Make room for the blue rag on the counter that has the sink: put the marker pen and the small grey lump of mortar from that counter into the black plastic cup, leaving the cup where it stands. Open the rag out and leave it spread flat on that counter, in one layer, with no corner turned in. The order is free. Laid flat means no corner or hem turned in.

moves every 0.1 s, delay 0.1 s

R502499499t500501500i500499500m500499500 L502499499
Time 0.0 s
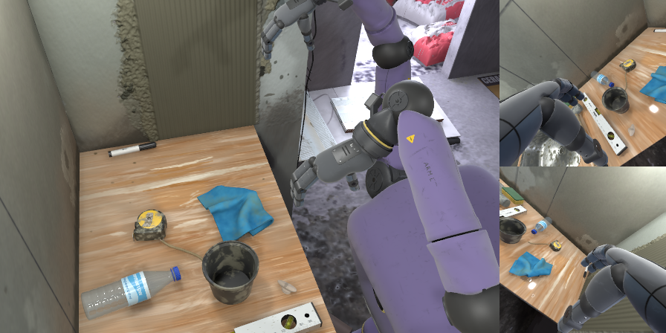C545 R524641480500600499403500476083t517489604i526592607m507592607e590654498 L535651382501600500597500524082t517511604i526408607m507408607e580645326

R502501496500499500500t500511501i500488500m500488500
R502504492500497500500
R502510484500494500500t500515501i500489500m500489500
R502518475500492500500t500513500i500489500m500489500
R502524466500489500500t500513500i500488500m500488500
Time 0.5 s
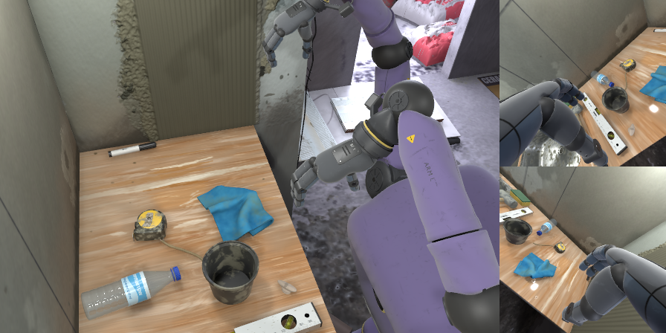C545 R524646473500600499405500469057t517505606i526578607m507578607e590657501 L535651382501600500597499524082t517511604i526408607m507408607e580645326

R502528461500486500500t500506500i500488500m500488500
R502531458500485500500t500505500i500495500m500495500
R502532457500485500500t500503500i500495500m500495500
R502532457500485500500t500503500
R502531457499485500500t500499500i500498500m500499500
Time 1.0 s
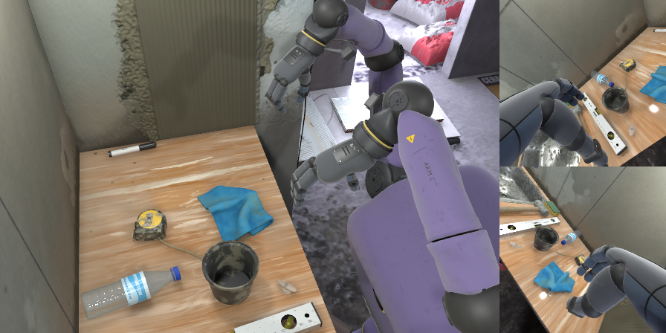C545 R524663451500600500417500445037t517514606i526566607m507566607e586662506 L535651382501600500597499524082t517511604i526408607m507408607e580645326

R502531458499485500500t500508499i500493498m500496499
R502532458499485500500t500501500i500499500m500499500
R502532457500485500500t500508499i500495499m500497499
R502531457500485500500t500498500i500502500m500502500
R502531457500485500500i500502500m500502500e482490487
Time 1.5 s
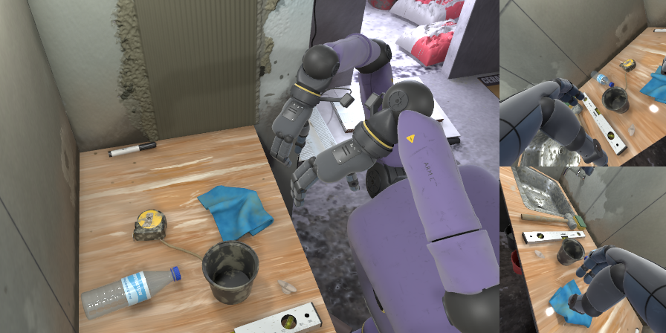C545 R524681428500600500435500424028t517519605i526562606m507562606e578661504 L535651382501600500597500524082t517511604i526408607m507408607e580645326

R502532457499484500500e480489485
R502532457499484501500e474491483
R502532457500485500500e465495481
R502532458500486500500e459499479 L501499499
R501533458499487500500e458501477
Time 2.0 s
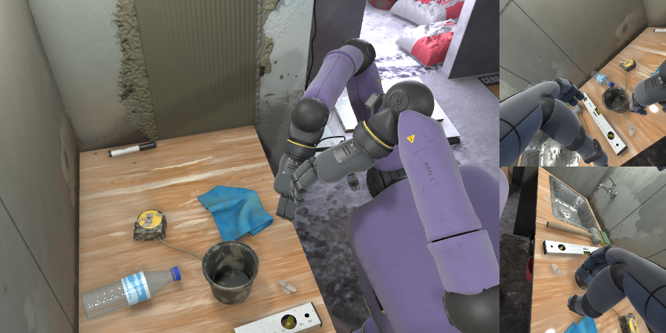C545 R525698406500600501459501409034t517515605i526565606m507565606e563657494 L535651382501600500597499524082t517511604i526408607m507408607e580645326

R501534460499489500500e459502474
R502537462500492500500e461503471
R502536466500495501500e464506472
R501533471e469507474
R501525479e477507480
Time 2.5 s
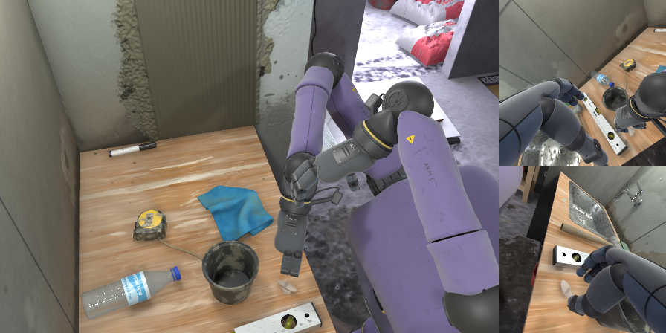C545 R525718387500600501471501404034t517515605i526565606m507565606e544659480 L535651382501600500597499524082t517511604i526408607m507408607e580645326

R502516486499500500500e484506486
R502508492
hold
hold
hold
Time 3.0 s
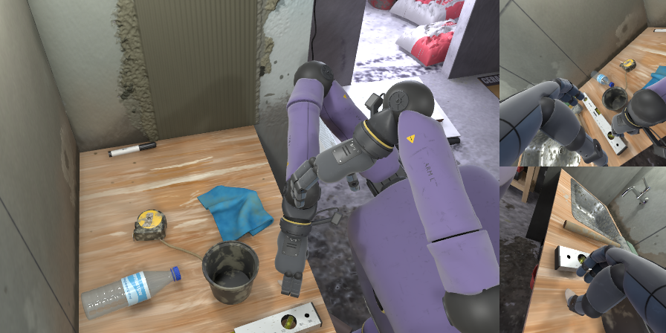C545 R525722383500600500471500404034t517515605i526565606m507565606e541660476 L535651382501600500597499524082t517511604i526408607m507408607e580645326

hold
hold
R501498499
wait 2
R502498500
R503501500
R504506500
R505511500
R505513500
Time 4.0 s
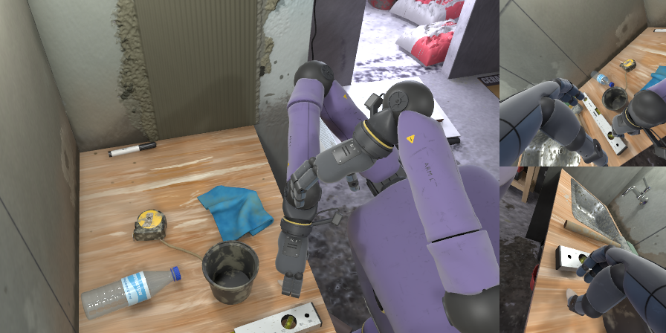C545 R526724383500600500471500404034t517515605i526565606m507565606e541659476 L535651382501600500597499524082t517511604i526408607m507408607e580645326

R504512500
R502510500
R501507500
R502504500
R502501500
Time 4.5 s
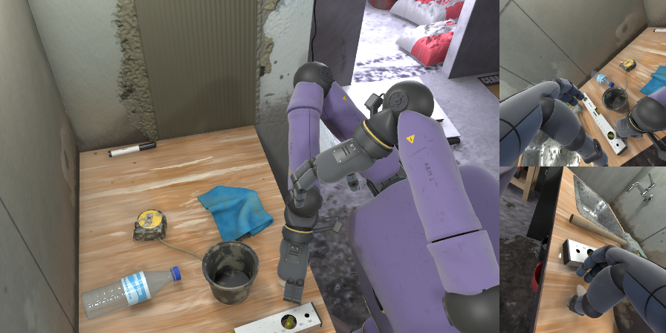C545 R527730383500600500471500404034t517515605i526565606m507565606e540659474 L535651382501600500597499524082t517511604i526408607m507408607e580645326

R501500499
R501501499
hold
R501501500
hold
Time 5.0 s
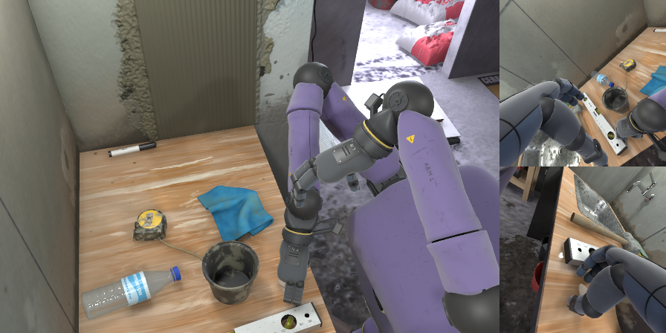C545 R527731383500600499471499404034t517515605i526565606m507565606e540659474 L535651382501600500597500524082t517511604i526408607m507408607e580645326

R501501500
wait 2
R501499500i500501501m500501501
R500500501t500500501e494507502
Re492510503
R501502500
R501502500
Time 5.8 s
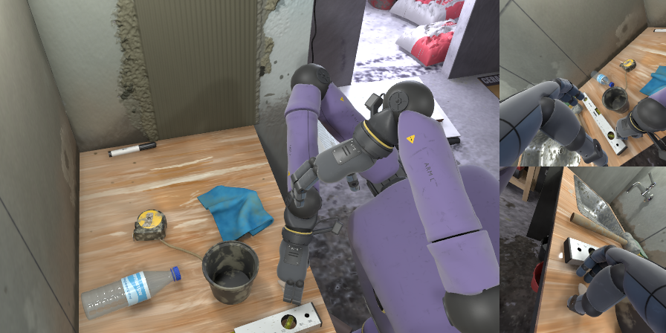C545 R527731383500600499471499404034t517515606i526565607m507565607e539661475 L535651382501600500597499524082t517511604i526408607m507408607e580645326

Rt500500499
Rt500507500i500495500m500495500
Rt500506500
Ri500494500m500494500
Rt500505500i500494500m500494500
Rt500505500i500494500m500494500
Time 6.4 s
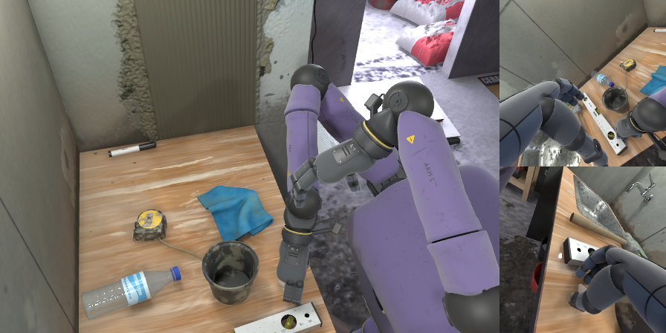C545 R527731383500600499471499404024t517521606i526560607m507560607e539661475 L535651382501600500597499524082t517511604i526408607m507408607e580645326

Ri500494500m500494500
Rt500506500i500494500m500494500
Rt500507500i500494500m500494500
Rt500508499i500494500m500494500
Rt500503499i500494500m500500499
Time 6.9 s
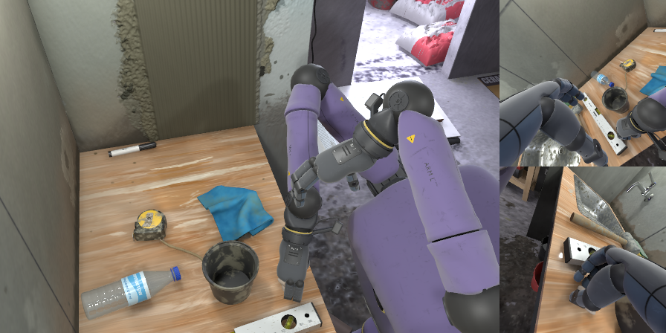C545 R527731383500600500471500404012t517524607i526552607m507552607e539661475 L535651382501600500597500524082t517511604i526408607m507408607e580645326

Ri500494500
Rt500508498i500497499m500498499
Rt501514497i500494498m500497499
Rt501514496i500493497m500496498
Rt501510497i500495498m500498499
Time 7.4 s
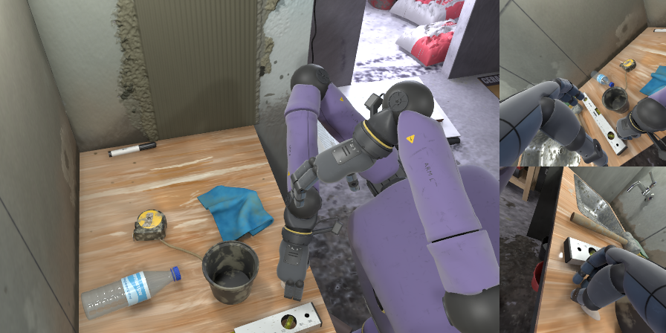C545 R527731383500600500471500404000t517531605i526547606m507547606e538661475 L535651382501600500597499524082t517511604i526408607m507408607e580645326

Rt500507498i500496498m500499500
Ri500496498m500499500
Rt501506498i500495498
Rt501507497i500494497m500498499
Rt501508497
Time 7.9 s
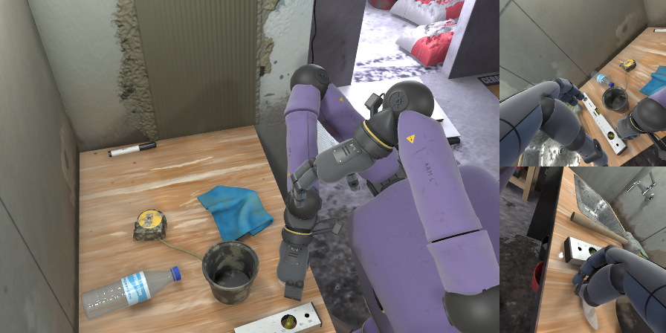C545 R527731383500600500471500404000t517536604i526545605m507545605e539661475 L535651382501600500597500524082t517511604i526408607m507408607e580645326

R501499500t501505498i500496498m500501500e495506501
R501496500t500494501i500506501m500509502e494508503
R501492500t500482502i500517502m500518502e496506503
R501489500500502500500t499478502i500518501m500516501e498504504
R500488501500505500500i500514500m500514500e499504504
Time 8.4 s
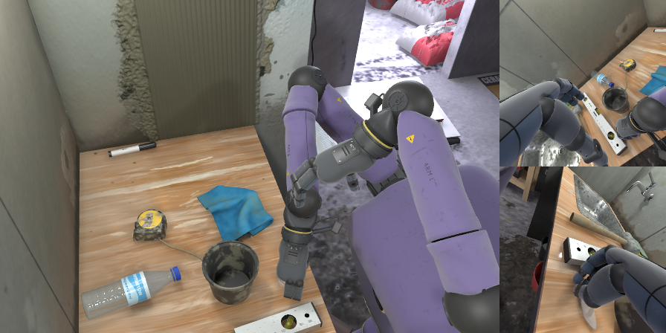C545 R527729384500600500471500404013t517527605i526555607m507555607e538663477 L535651382501600500597499524082t517511604i526408607m507408607e580645326

R498489502500508500500t500491500e499504505
R497492504500511501500i500504500m500504500e499504504
R497495505500514501500e499504503
R497497505500516500500e500501501
R496497505500516500500e503496499
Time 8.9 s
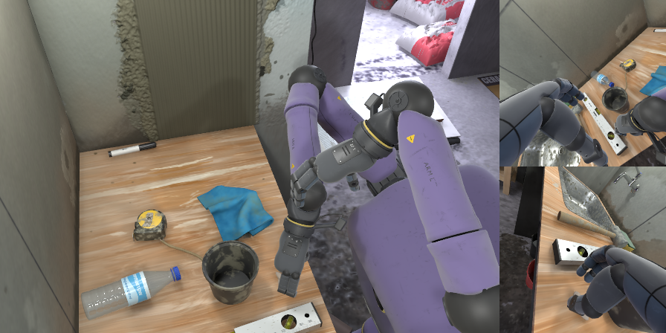C545 R525726386500600500453500412036t517515605i526566606m507566606e538664479 L535651382501600500597499524082t517511604i526408607m507408607e580645326

R496497505500516500500e503496498
R496498505500516500500e499500498
R496498505501515501500e498501498
R497498505501513501500
R498498503500510500500
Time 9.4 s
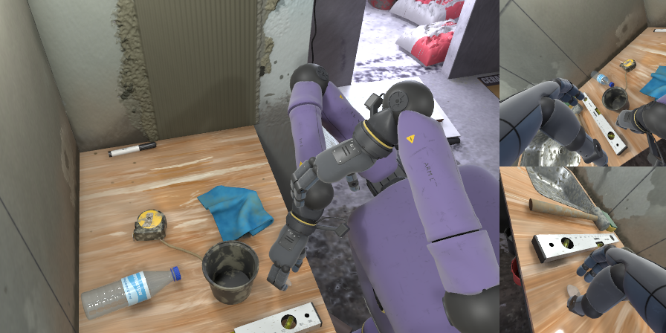C545 R522725389500600500429500429036t517514605i526566606m507566606e539663479 L535651382501600500597499524082t517511604i526408607m507408607e580645326

R499498502500507500500
R500499501500504500500
R501499500
hold
hold
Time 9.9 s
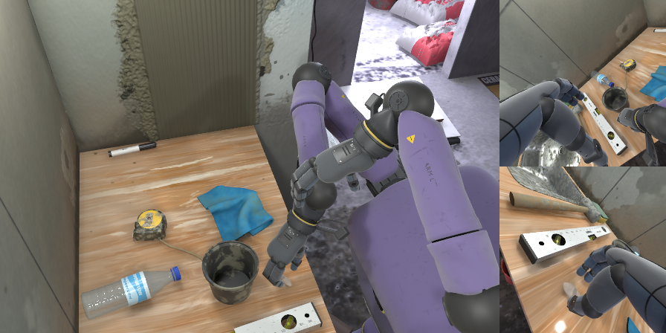C545 R521725390500600500423500436036t517514605i526566606m507566606e540662478 L535651382501600500597499524082t517511604i526408607m507408607e580645326

hold
hold
R502499499
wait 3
R501500500
R501502500
R501505500e493506498
R501508500e490509498
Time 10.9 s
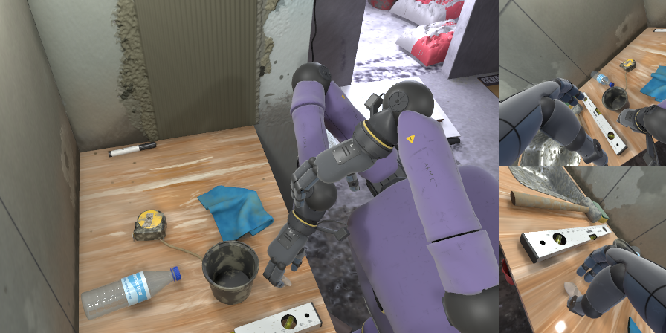C545 R521726390500600500423500436036t517514605i526566606m507566606e539662478 L535651382501600500597500524082t517511604i526408607m507408607e580645326

R500509500e489512499
R500508500e491511498
R500506500e494507498
R501503500e497503498
Re498502498
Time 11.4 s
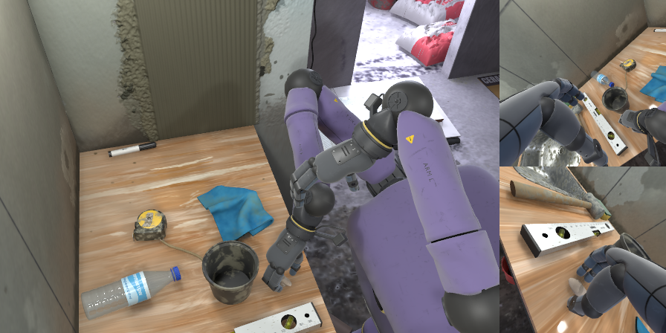C545 R521731390500600500423500436036t517514605i526566606m507566606e536666478 L535651382501600500597499524082t517511604i526408607m507408607e580645326

R501499499501500500500
R501499499
Rt500505500i500495500m500495500
hold
Rt500505500i500495500m500495500
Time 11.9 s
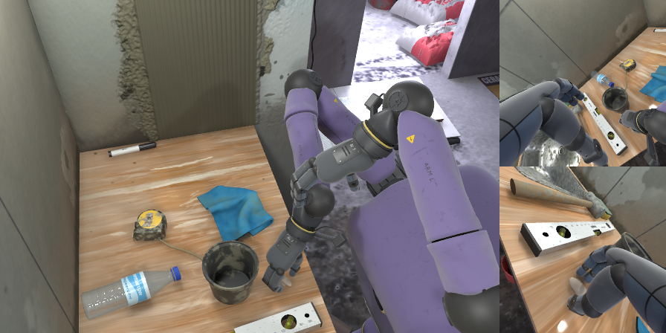C545 R521731390500600500423500436029t517518605i526562606m507562606e536666477 L535651382501600500597499524082t517511604i526408607m507408607e580645326

Rt500504500i500495500m500495500
Rt500503500i500495500m500495500
Rt500503500i500495500m500495500
Rt500503500i500495500m500495500
Rt500504500i500495500m500495500
